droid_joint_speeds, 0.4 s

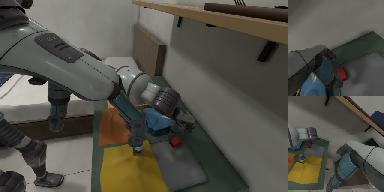R joints 86 53 -57 122 -126 92 -122, 665 -196 395, 0 0 -100, 100 0 0, 119, tips 21 -14 152, 30 130 154, 6 130 155. L joints 73 8 -52 56 10 -79 70, 934 68 82, -1 0 -100, -84 -55 0, 77, tips 21 -9 153, 34 -106 155, 9 -107 154. Torso joints 515. Base. Camera 748 -351 590, 0 81 -59, 99 6 8

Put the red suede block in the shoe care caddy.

[0.00, 0.00, 0.00, 0.00, 0.00, 0.00, 0.00, 0.00, 0.000, 0.000, 0.000, 0.000, 0.000, 0.000, 0.000, 0.000, 0.000, -0.04, -0.06, 0.00, -0.19, -0.06, 0.14, 0.05, 0.38, -0.001, 0.000, 0.000, 0.000, 0.006, 0.000, 0.000, 0.005, 0.000, 0.000, 0.000, 0.000, 0.000]
